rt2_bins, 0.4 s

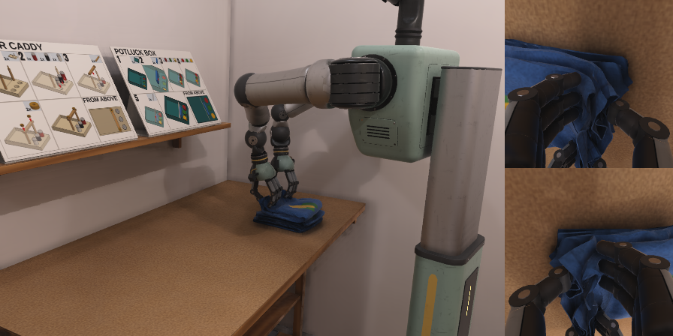R 557 -203 881, -19 8 -98, -96 -21 17, 19, tips 0 -20 145, 23 17 147, 0 17 146, -23 17 147. L 538 -80 881, -16 -15 -98, 97 16 -18, 19, tips 0 20 145, 23 -17 146, 0 -17 146, -23 -18 146. Base. Camera -416 1183 1363, 62 -76 -22, -77 -64 4

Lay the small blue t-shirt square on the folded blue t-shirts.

0 136 129 128 130 118 126 199 128 126 128 128 130 128 128 131 128 128 131 128 136 130 128 130 117 129 195 128 131 128 128 125 128 128 125 128 128 124 128 128 128 128
